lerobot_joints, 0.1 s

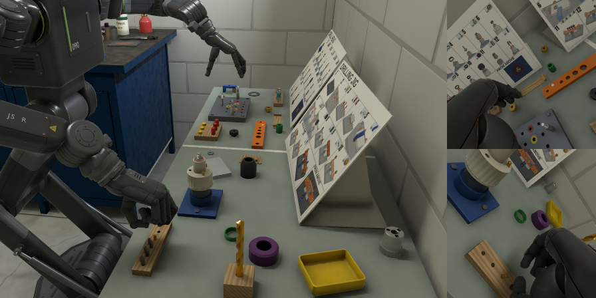R joints 57 90 -92 120 21 -33 56, 369 -410 847, 11 -17 -98, 97 21 7, 5, tips 18 33 106, 18 62 108, 6 43 74, -10 40 66, -21 39 60. L joints 73 70 -78 127 50 -70 62, 428 270 972, 0 0 -100, -100 0 0, 96, tips 15 12 123, 21 -106 124, 4 -106 125, -13 -107 122, -28 -104 102. Torso joints 327. Base. Camera 589 -980 1334, -12 88 -46, 99 13 -1
{"right_j1.pos": 56.8, "right_j2.pos": 89.8, "right_j3.pos": -92.2, "right_j4.pos": 120.5, "right_j5.pos": 21.2, "right_j6.pos": -32.9, "right_j7.pos": 56.0, "right_grip.pos": 5, "right_thumb_x.pos": 17.7, "right_thumb_y.pos": 32.9, "right_thumb_z.pos": 106.1, "right_index_x.pos": 18.0, "right_index_y.pos": 61.6, "right_index_z.pos": 107.8, "right_middle_x.pos": 6.2, "right_middle_y.pos": 43.3, "right_middle_z.pos": 74.0, "right_ring_x.pos": -9.7, "right_ring_y.pos": 40.0, "right_ring_z.pos": 65.9, "right_little_x.pos": -20.9, "right_little_y.pos": 38.8, "right_little_z.pos": 59.8, "left_j1.pos": 73.1, "left_j2.pos": 70.5, "left_j3.pos": -77.8, "left_j4.pos": 127.1, "left_j5.pos": 50.3, "left_j6.pos": -70.1, "left_j7.pos": 61.9, "left_grip.pos": 100, "left_thumb_x.pos": 15.1, "left_thumb_y.pos": 12.0, "left_thumb_z.pos": 123.1, "left_index_x.pos": 21.1, "left_index_y.pos": -105.7, "left_index_z.pos": 124.2, "left_middle_x.pos": 4.0, "left_middle_y.pos": -106.2, "left_middle_z.pos": 125.3, "left_ring_x.pos": -12.5, "left_ring_y.pos": -106.9, "left_ring_z.pos": 121.5, "left_little_x.pos": -28.1, "left_little_y.pos": -104.4, "left_little_z.pos": 102.2, "t1.pos": 326.6, "forward.pos": 0.0, "left.pos": 0.0, "turn_left.pos": 0.0}

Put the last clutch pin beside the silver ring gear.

{"right_j1.pos": 56.8, "right_j2.pos": 89.7, "right_j3.pos": -92.1, "right_j4.pos": 120.5, "right_j5.pos": 21.1, "right_j6.pos": -33.2, "right_j7.pos": 56.3, "right_grip.pos": 5, "right_thumb_x.pos": 17.7, "right_thumb_y.pos": 32.2, "right_thumb_z.pos": 106.3, "right_index_x.pos": 18.0, "right_index_y.pos": 61.3, "right_index_z.pos": 107.7, "right_middle_x.pos": 6.1, "right_middle_y.pos": 43.5, "right_middle_z.pos": 74.0, "right_ring_x.pos": -9.7, "right_ring_y.pos": 39.9, "right_ring_z.pos": 65.8, "right_little_x.pos": -21.5, "right_little_y.pos": 39.1, "right_little_z.pos": 59.1, "left_j1.pos": 73.1, "left_j2.pos": 70.5, "left_j3.pos": -77.8, "left_j4.pos": 127.1, "left_j5.pos": 50.3, "left_j6.pos": -70.1, "left_j7.pos": 61.8, "left_grip.pos": 100, "left_thumb_x.pos": 15.0, "left_thumb_y.pos": 12.0, "left_thumb_z.pos": 123.1, "left_index_x.pos": 21.1, "left_index_y.pos": -105.6, "left_index_z.pos": 124.2, "left_middle_x.pos": 4.0, "left_middle_y.pos": -106.2, "left_middle_z.pos": 125.3, "left_ring_x.pos": -12.6, "left_ring_y.pos": -106.9, "left_ring_z.pos": 121.5, "left_little_x.pos": -28.1, "left_little_y.pos": -104.3, "left_little_z.pos": 102.2, "t1.pos": 326.6, "forward.pos": 0.0, "left.pos": 0.0, "turn_left.pos": 0.0}
